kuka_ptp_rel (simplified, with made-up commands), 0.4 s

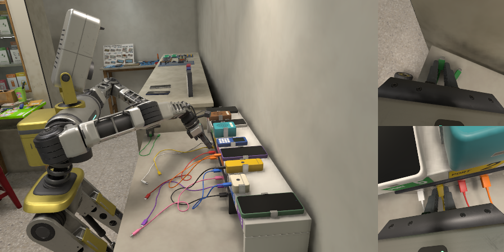R joints 98 -20 -115 52 80 -66 82, 560 136 62, 53 -4 -84, -6 -100 0, 15. L joints 114 87 -134 131 60 -98 144, 278 438 17, -6 49 -87, 99 12 0, 15. Torso joints 329. Base. Camera 393 -988 610, 7 93 -37, 99 -10 -6

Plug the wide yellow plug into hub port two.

R: PTP_REL {A1 0.11, A2 0.07, A3 0.13, A4 0.35, A5 -0.04, A6 -0.15, A7 0.22}
R: GRIP(28.9)
L: PTP_REL {A1 0.01, A2 0.07, A3 0.00, A4 0.05, A5 -0.05, A6 -0.02, A7 -0.01}
L: GRIP(0.0)
